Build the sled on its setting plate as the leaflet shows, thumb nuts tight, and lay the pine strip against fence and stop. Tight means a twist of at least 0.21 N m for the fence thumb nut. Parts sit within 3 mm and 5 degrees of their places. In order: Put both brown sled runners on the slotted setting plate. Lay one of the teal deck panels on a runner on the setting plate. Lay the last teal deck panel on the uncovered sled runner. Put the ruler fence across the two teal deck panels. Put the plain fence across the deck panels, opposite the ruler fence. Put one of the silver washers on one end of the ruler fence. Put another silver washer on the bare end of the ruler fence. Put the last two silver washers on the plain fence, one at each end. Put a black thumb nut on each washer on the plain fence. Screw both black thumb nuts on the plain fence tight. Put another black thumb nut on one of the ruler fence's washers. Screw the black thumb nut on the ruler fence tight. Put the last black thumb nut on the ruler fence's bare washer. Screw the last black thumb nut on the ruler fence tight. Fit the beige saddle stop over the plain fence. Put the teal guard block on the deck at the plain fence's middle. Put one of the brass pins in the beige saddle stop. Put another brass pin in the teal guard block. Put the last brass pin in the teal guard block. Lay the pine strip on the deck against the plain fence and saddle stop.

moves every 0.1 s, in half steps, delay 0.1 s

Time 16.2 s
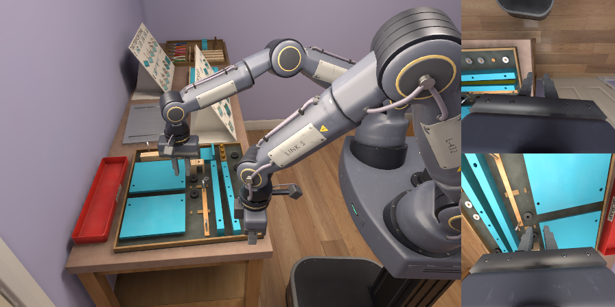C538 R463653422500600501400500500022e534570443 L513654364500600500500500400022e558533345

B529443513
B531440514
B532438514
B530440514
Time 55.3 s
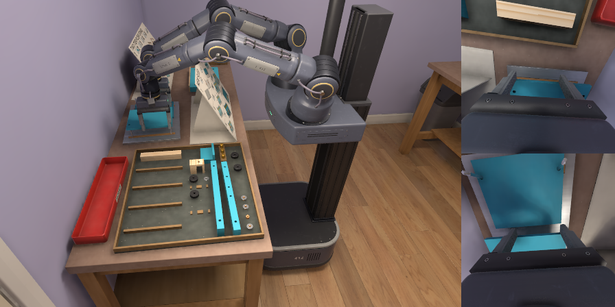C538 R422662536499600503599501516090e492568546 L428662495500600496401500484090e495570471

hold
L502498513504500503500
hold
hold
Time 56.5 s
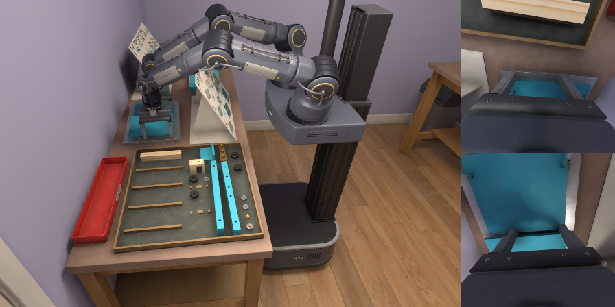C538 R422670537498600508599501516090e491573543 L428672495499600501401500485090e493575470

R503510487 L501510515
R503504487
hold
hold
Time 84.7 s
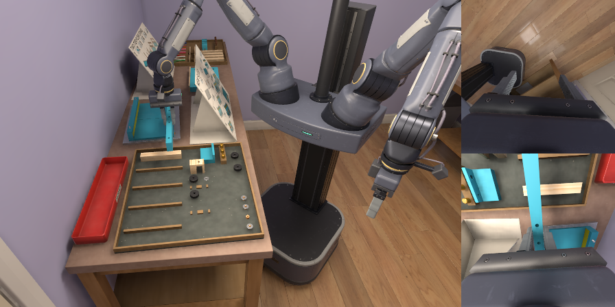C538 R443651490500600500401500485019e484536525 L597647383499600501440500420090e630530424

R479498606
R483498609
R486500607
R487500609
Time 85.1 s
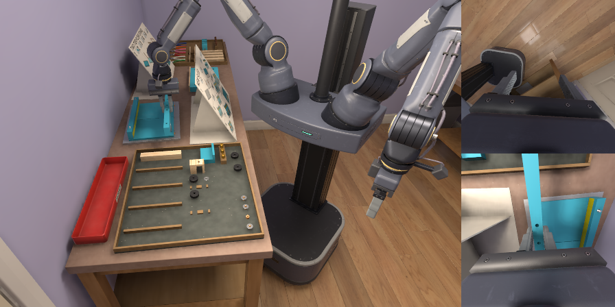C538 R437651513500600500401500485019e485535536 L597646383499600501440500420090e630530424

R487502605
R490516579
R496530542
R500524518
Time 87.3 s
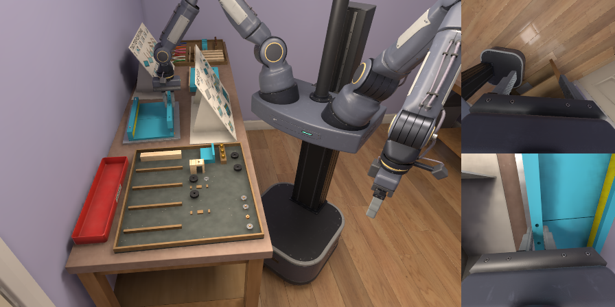C538 R435660536499600500401499484019e481538545 L597646383499600501440500420090e630530424

R503508501
R503510501
R502510499
R503512501
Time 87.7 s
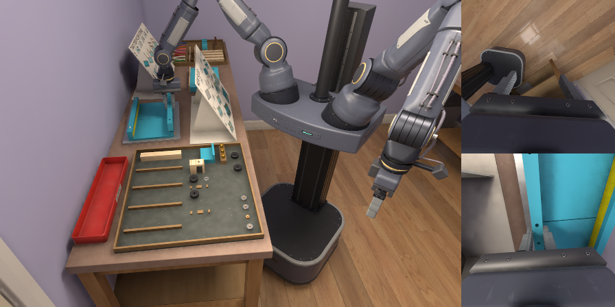C538 R435662536499600501401499484019e480539544 L597646383499600501440500420090e630530424

R503510501
R501510502
R500508500
R502508499
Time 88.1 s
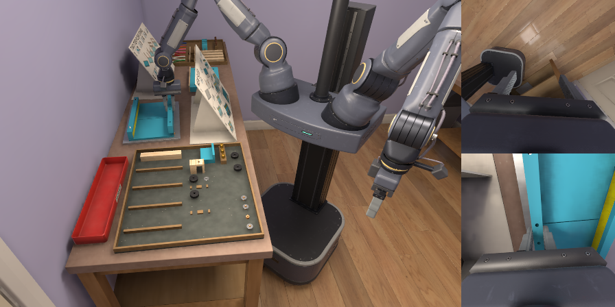C538 R435665536500600500401499484019e479541544 L597646383499600501440500420090e630530424

R503508501
R503510501
R501510502
R500508500
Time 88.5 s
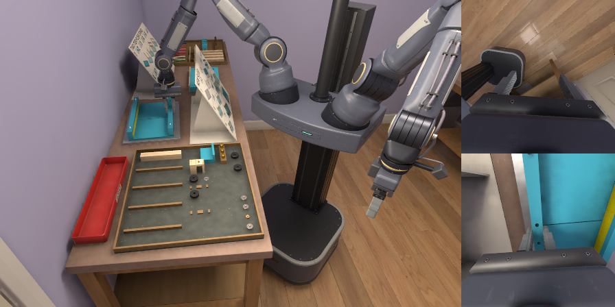C538 R435667536499600500401499484019e477543544 L597646383499600501440500420090e630530424

R502508499
R503508501
hold
hold
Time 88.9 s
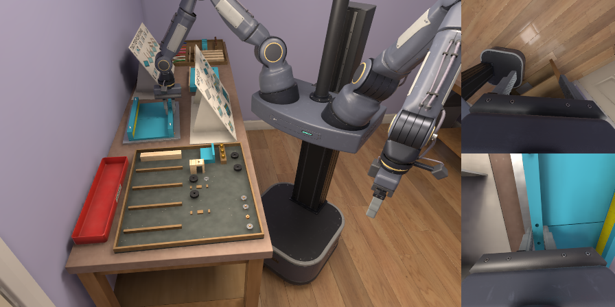C538 R435669536499600499401499484019e476544544 L597647383499600501440500420090e630530424

R503498501
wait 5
R503500501502500499514
R503500501502500499510
hold
hold
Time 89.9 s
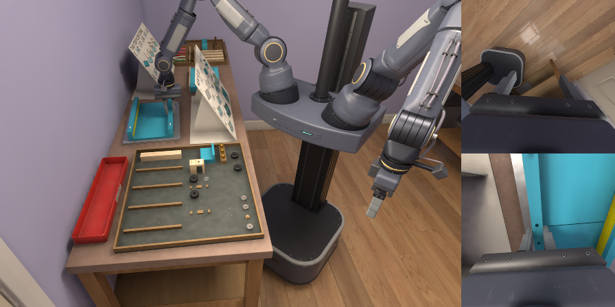C538 R435669536500600500401500484019e476544544 L597646383499600501440500420090e630530424

hold
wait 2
R500498500
hold
hold
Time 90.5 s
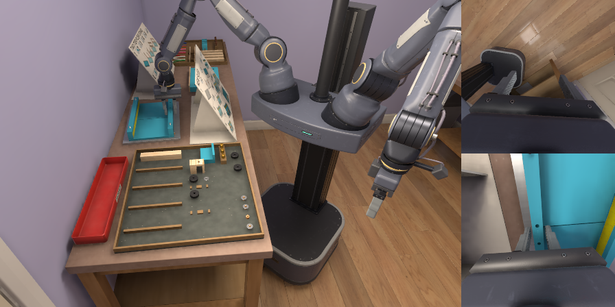C538 R435669536500600500401500484029e476544544 L597646383499600501440500420090e630530424

hold
R503472501
R501446497500500500496
R501434479500504500500
R502442454500510500500
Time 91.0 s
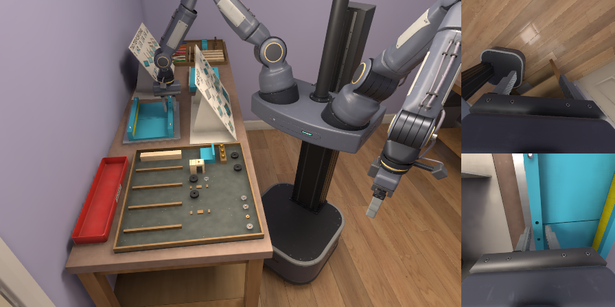C538 R435663535500600500401500484029e479540544 L596646383500600501440500420090e630530424

R502464423500518500500
R504490400500524500500
R505504393500524500500
R505504393500524500500
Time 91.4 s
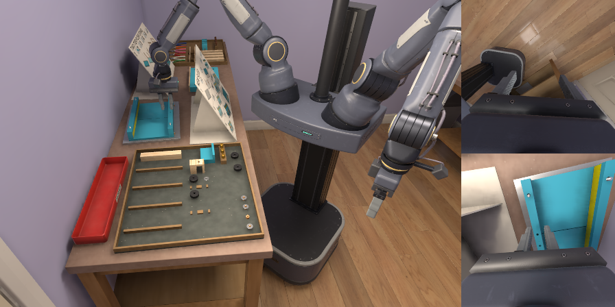C538 R435656520500600500400500496025e482537537 L597647383499600501440500420090e630530424

R509502391500526500500
R513502391498528501500
R518502393498528501500
R524502395500528500500
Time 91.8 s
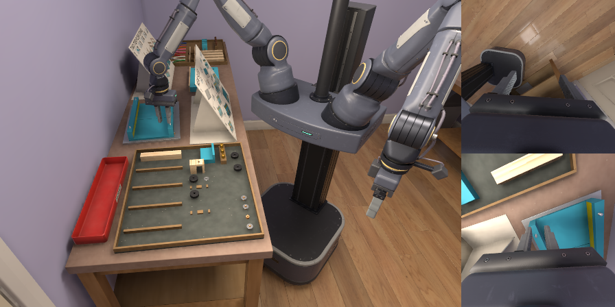C538 R437656496500600500401500516025e481539523 L597647383500600501440500420090e630530424

R531502395500528500500
R537504399500528500500
R544504400500528500500
R550502404498530501500
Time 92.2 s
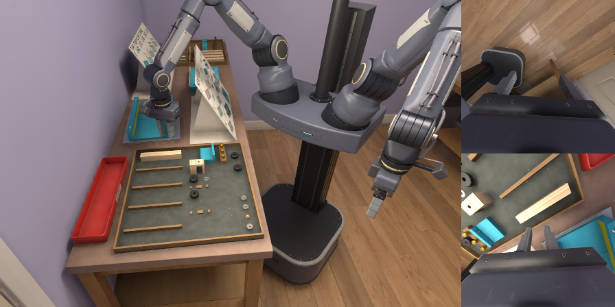C538 R443657473500600501407500537025e484542508 L597647383499600501440500420090e630530424

R559502406498530501500
R566504412500530500500
R569502419500528500500
R575502422500528500500
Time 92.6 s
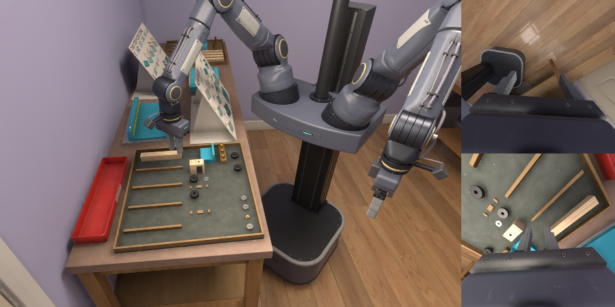C538 R455658452500600501417499556025e491544494 L597647383499600501440500420090e630530424

R581502429498528501500
R587502432498528501500
R590502438499528498500
R594502442499528498500
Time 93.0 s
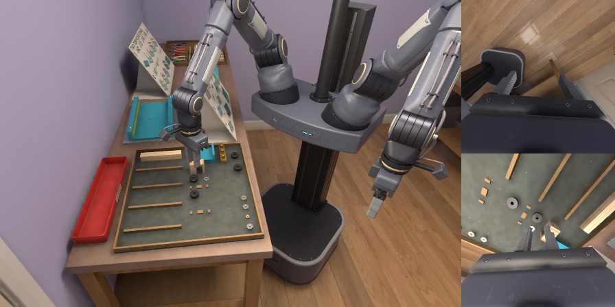C538 R473659436499600501431499573025e503545483 L597647383499600501440500420090e630530424

R595504449500526500500
R600502450500526500500e574508461
R599502451500526500500
R597502452498524501500
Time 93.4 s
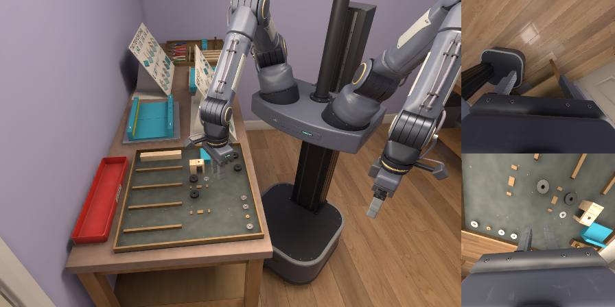C538 R494660424500600501448499585025e517546474 L597647383499600501440500420090e630530424

R580502463499520498500
R561500474499516498500
R532500489
hold
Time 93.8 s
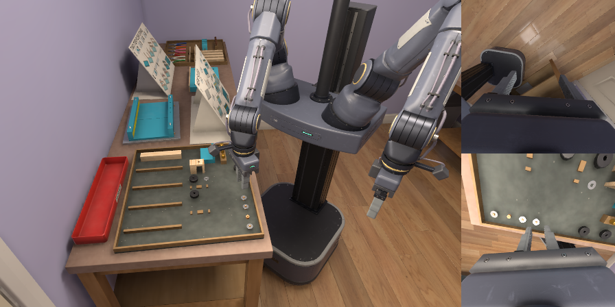C538 R511661415500600501462499592025e530548469 L597647382499600501440500420090e630530424

hold
hold
hold
R499498503
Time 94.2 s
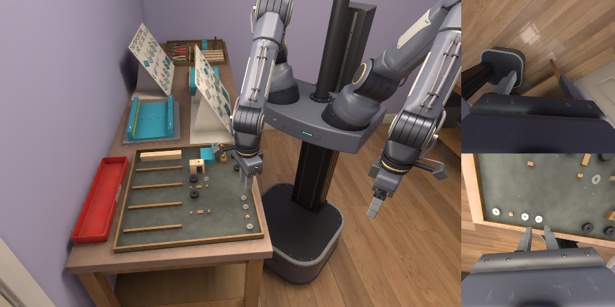C538 R513661415500600501462499593025e530548469 L597647383499600501440500420090e630530424

R497498504
hold
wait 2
R496520504498502501500
R494542505
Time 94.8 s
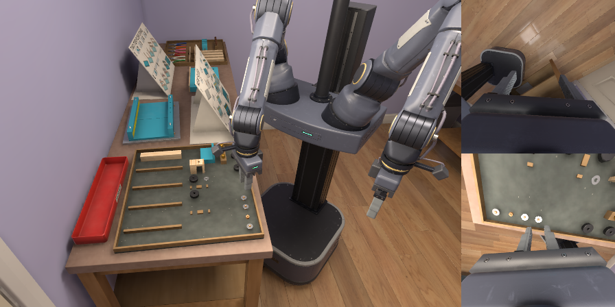C538 R512660415500600501462499593025e530548469 L597647382499600501440500420090e630530424

R496550504500502500500
R498546501
R499538503
R499526503
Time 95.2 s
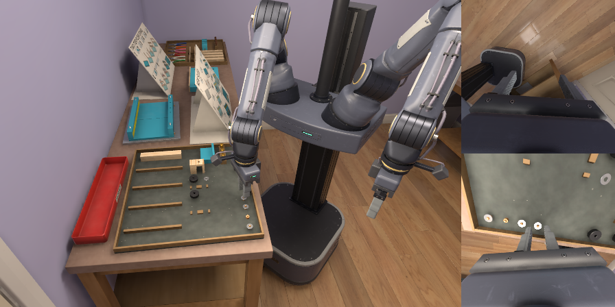C538 R512670415500600501463499593025e529554465 L597647382499600501440500420090e630530424

R501516502498500501500
R501508502
R502504504
R499504503
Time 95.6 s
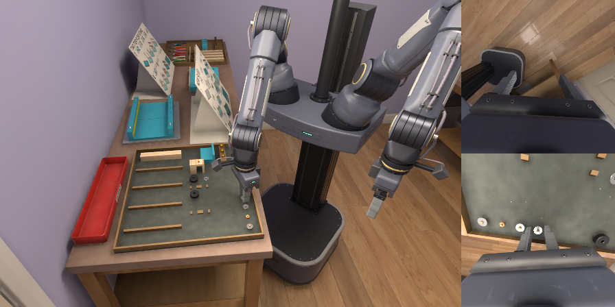C538 R512675415500600500463500593025e529557463 L597647383499600501440500420090e630530424

hold
hold
R501498502500500500487
hold
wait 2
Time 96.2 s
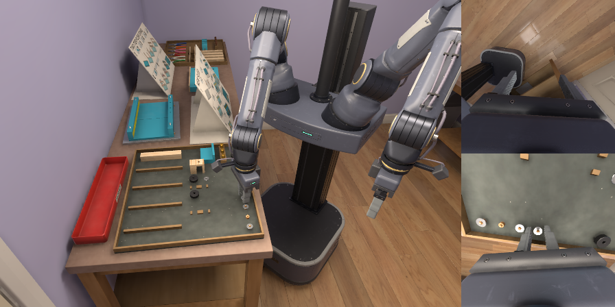C538 R512676415500600500463500593025e529557463 L597647382499600501440500420090e630530424

hold
hold
hold
hold
R499486503
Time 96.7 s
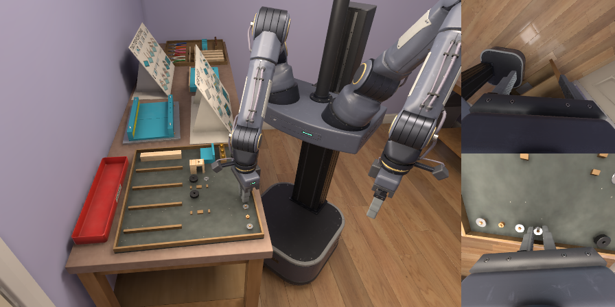C538 R512676415500600500463500593017e529557463 L597647382499600501440500420090e630530424

R499472503
R500458504
R498446505
R490432507
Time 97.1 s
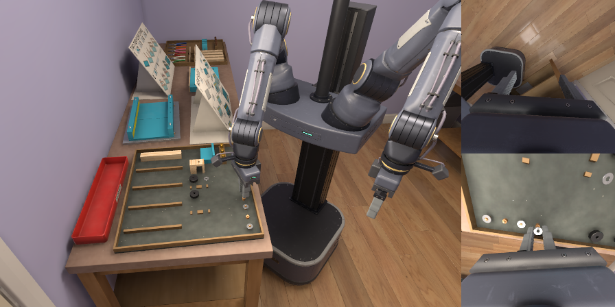C538 R512669415500600500463500593017e529554465 L597647382499600501440500420090e630530424

R485426514
R475426521
R462428528500502500500
R450438538
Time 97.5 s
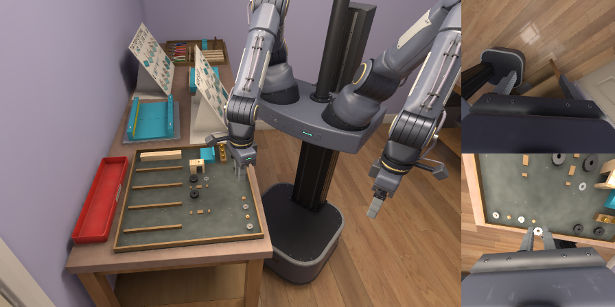C538 R507653418500600500464500593017e528544473 L597647383499600501440500420090e630530424

R438446546500504500500
R426460554
R418472560500504500500
R416480564
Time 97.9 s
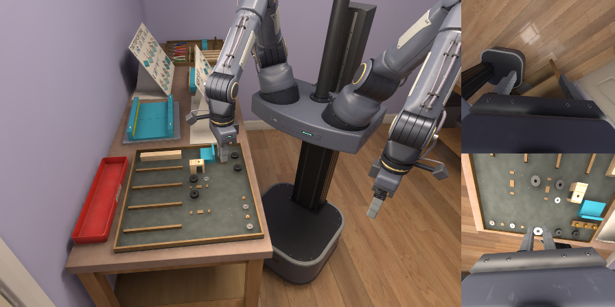C538 R493643428500600500466500594017e522536482 L597647383499600501440500420090e630530424

R412484566500504500500
R411486569
R416488569500504500500
R419490571
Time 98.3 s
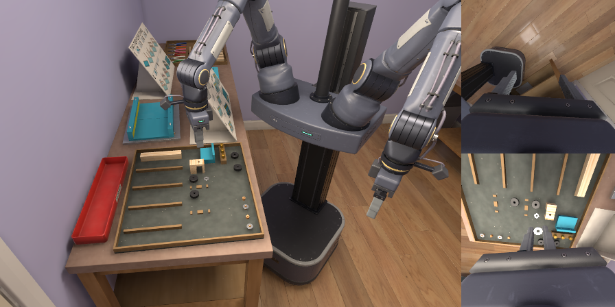C538 R474640442500600500468500595017e512533491 L597647383499600501440500420090e630530424

R420490573501504502500
R421492575e469500527
R422492577500504500500
R424494580500504500500
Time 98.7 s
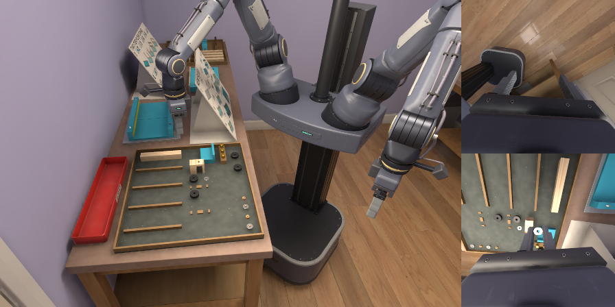C538 R456638457500600500471500596017e504532498 L597647383499600501440500420090e630530424

R425496582501504502500
R429496582501504502500
R430498584500504500500
R431498586500504500500
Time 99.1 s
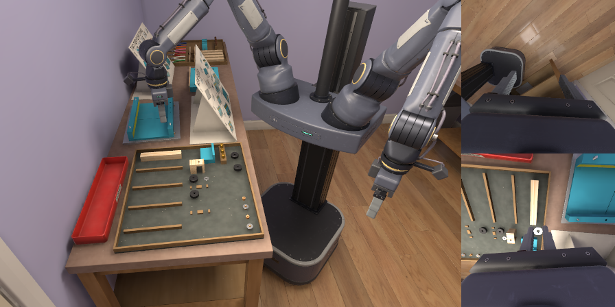C538 R440637475499600500474500596017e496533506 L597647383499600501440500420090e630530424

R435500586500504500500
R437502589
R440504590500504500500
R442504591
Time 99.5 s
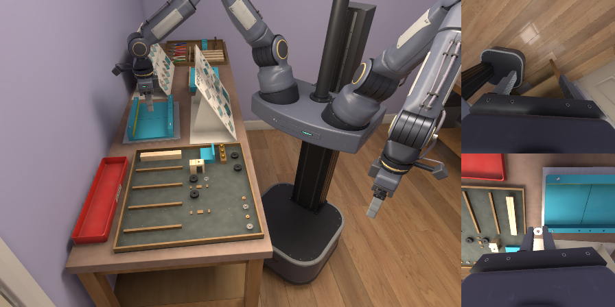C538 R425638493500600500476500597017e489535513 L597647383499600501440500420090e630530424

R442506595501504502500
R446508594501504502500
R449508595501504502500
R451508596500504500500
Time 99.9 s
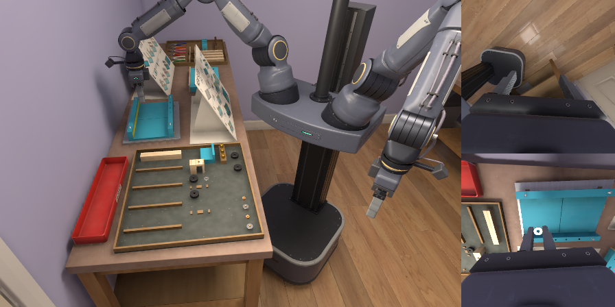C538 R413640514500600500479500598017e481540520 L597646383499600501440500420090e630530424

R453510599500504500500
R455512598
R456512600501504502500
R459512598
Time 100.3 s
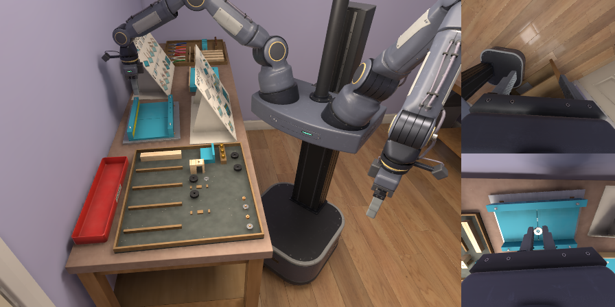C538 R402642535500600500481500598017e473547528 L597646383499600501440500420090e630530424

R459514598500504500500
R461526593500504500500
R464540585
R477550554499502503500
